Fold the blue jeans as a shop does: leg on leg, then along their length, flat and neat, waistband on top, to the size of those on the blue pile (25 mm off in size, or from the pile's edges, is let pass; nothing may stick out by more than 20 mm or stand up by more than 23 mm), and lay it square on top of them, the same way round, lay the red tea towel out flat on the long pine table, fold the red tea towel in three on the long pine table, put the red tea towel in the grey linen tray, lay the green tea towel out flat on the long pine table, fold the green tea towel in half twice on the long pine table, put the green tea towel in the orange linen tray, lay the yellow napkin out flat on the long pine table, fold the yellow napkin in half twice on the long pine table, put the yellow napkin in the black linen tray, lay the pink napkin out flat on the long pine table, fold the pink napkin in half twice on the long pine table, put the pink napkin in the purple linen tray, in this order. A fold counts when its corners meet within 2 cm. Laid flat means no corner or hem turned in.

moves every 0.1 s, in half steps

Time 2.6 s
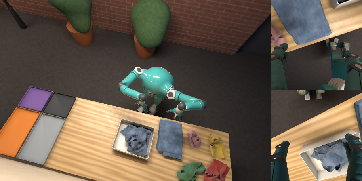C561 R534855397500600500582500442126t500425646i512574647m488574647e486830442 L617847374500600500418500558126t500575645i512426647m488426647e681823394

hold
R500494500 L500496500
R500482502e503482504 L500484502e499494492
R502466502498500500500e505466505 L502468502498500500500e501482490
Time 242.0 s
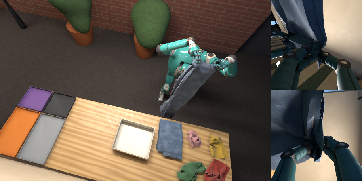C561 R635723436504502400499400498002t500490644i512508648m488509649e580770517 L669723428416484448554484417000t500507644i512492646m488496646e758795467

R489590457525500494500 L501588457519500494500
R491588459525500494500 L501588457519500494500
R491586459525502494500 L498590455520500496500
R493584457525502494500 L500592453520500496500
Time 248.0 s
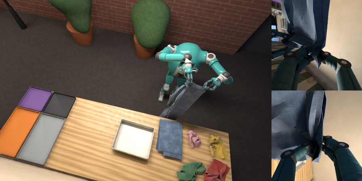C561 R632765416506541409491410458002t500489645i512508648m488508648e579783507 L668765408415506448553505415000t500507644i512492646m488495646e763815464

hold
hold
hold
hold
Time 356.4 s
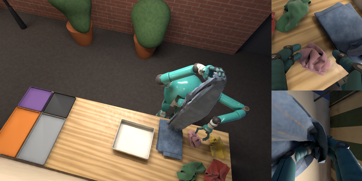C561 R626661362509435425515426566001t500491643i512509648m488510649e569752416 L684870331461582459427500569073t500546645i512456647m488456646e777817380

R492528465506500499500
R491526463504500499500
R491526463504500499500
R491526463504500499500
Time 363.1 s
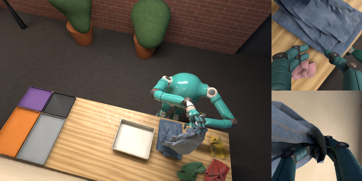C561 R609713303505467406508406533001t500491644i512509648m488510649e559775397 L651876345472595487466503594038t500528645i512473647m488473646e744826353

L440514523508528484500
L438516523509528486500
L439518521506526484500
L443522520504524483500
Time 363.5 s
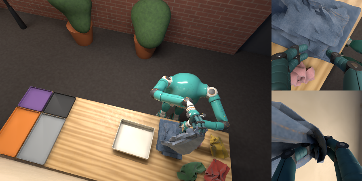C561 R609713303505467406508406533001t500491644i512509648m488510649e559775397 L638880350482598497486500599042t500530645i512471647m488471647e725828347

L441526520504524481500
L443528520501524479500
L456534515500520482500
L471544509500516484500
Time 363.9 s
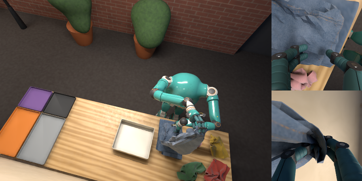C561 R609713303505467406508406533001t500491644i512509648m488510649e559775397 L628887353497600501503499600042t500530645i512471647m488471647e706829346

L487552505500510490500
L497556503
L501550504
L501534504
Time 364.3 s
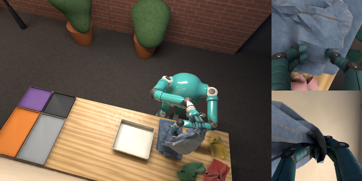C561 R609713303505467406508406533001t500491644i512509648m488510649e559775397 L627898354500600501506499600042t500530645i512471646m488471646e701834347

L500516502
hold
hold
Lm500499500
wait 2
L500502500
hold
L500502502
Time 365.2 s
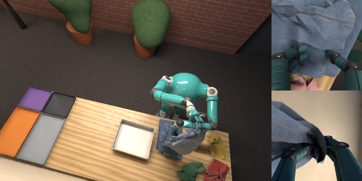C561 R609713303505467406508406533001t500491644i512509648m488510649e559775397 L627900354500600500505500600042t500530645i512471646m488471646e701835347

L500502502
Lm500499501
L500502500
hold
L500502500t500501500i500500501
Lm500499500
L500504500
hold
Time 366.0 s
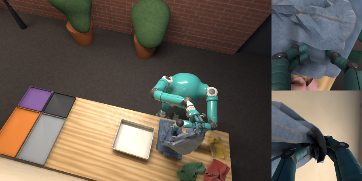C561 R609713303505467406508406533001t500491644i512509648m488510649e559775397 L627900354500600500505500600042t500530645i512471647m488471647e701836347

L500502502i500499500
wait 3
L500500500
hold
L504502499t500501501
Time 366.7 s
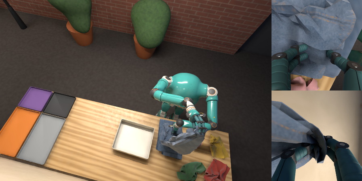C561 R609713303505467406508406533001t500491644i512509648m488510649e559775397 L627900354500600500505500600043t500530645i512471647m488471647e701836347

L512502497m500499500
L519502493i500500499
L521502493
L521502495t500499500
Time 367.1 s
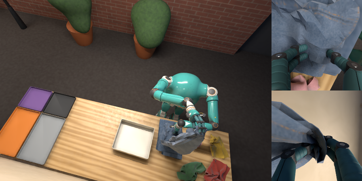C561 R609713303505467406508406533001t500491644i512509648m488510649e559775397 L630900353500600500506500600044t500532646i512471646m488471647e704835347

L519502495
L521502493t500499499
L521502493t500499499
L521502493
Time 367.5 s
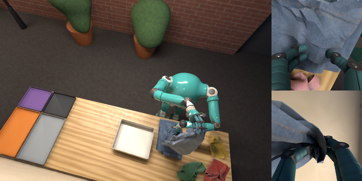C561 R609713303505467406508406533001t500491644i512509648m488510649e559775397 L635900352500600500506500600043t500531645i512471646m488471647e709835347

L519502493t500499500i500499501
L519502495
L519502495
L519502495
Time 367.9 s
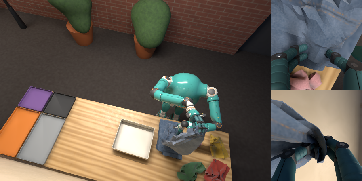C561 R609713303505467406508406533001t500491644i512509648m488510649e559775397 L638900351500600500506500600043t500530645i512471647m488470647e713835347

L521502493
L517502494
hold
hold
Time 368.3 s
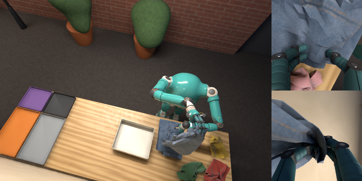C561 R609713303505467406508406533001t500491644i512509648m488510649e559775397 L641900350500600500506500600042t500530645i512471647m488470647e716835347

hold
hold
L502502500m500500501
hold
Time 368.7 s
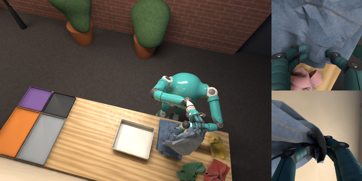C561 R609713303505467406508406533001t500491644i512509648m488510649e559775397 L641900350500600500506500600042t500530645i512471647m488471647e716835347

hold
hold
Lm500500499
hold
hold
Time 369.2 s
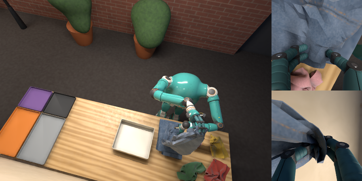C561 R609713303505467406508406533001t500491644i512509648m488510649e559775397 L641900350500600500506500600042t500530645i512471647m488471646e716835347

L502490500
L504476499
L505454497t500501500m500500501
L507438496
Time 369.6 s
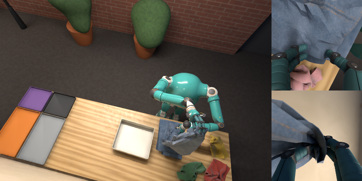C561 R609713303505467406508406533001t500491644i512509648m488510649e559775397 L642895350500600500505500600043t500530645i512470647m488471646e717832346

L513434493499496504500i500501500
L516442490498492509500
L523450486498486517500
L528454481497482523500
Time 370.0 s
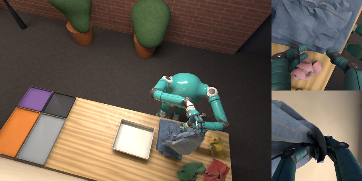C561 R609713303505467406508406533001t500491644i512509648m488510649e559775397 L645882347493600499500501600043t500531645i512471647m488471647e725825347

L532460480498480525500
L535466481498480525500t500499500
L536470477498480525500
L539472472498480525500
